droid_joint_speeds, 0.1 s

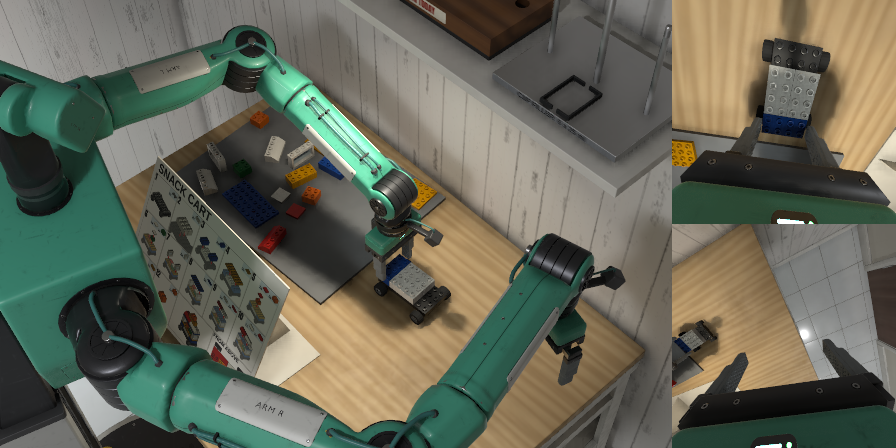R joints 97 55 -94 83 -86 92 -152, 655 -413 321, 0 0 -100, 0 -100 0, 110. L joints 82 12 -111 77 87 -66 -3, 610 5 65, 0 0 -100, -94 -33 0, 64. Torso joints 728. Base. Camera 116 -1002 1580, 22 59 -78, 90 -42 -6

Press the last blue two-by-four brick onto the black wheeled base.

[0.00, 0.00, 0.00, 0.00, 0.00, 0.00, 0.01, 0.00, 0.12, 0.17, 0.06, 0.19, 0.05, -0.11, 0.33, 0.42, 0.000, 0.000, 0.000, 0.00]
